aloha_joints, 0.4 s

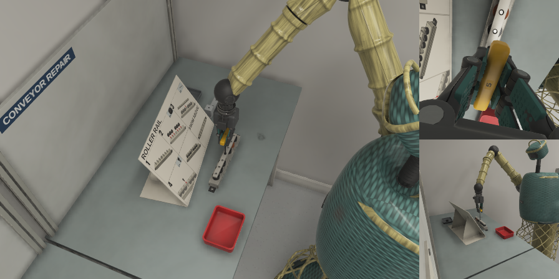R joints 144 13 26 118 141 38 123, 626 -79 1020, -1 4 -100, -97 -25 0, 16. Torso joints 665. Base. Camera 141 669 2128, 37 -50 -78, -82 -58 -2
[2.506, 0.225, 0.462, 2.067, 2.466, 0.672, 2.152, 0.14, 0.665, 0.000, 0.000, 0.000]

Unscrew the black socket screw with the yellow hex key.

[2.464, 0.286, 0.523, 2.059, 2.364, 0.740, 1.909, 0.00, 0.664, 0.000, 0.000, 0.000]
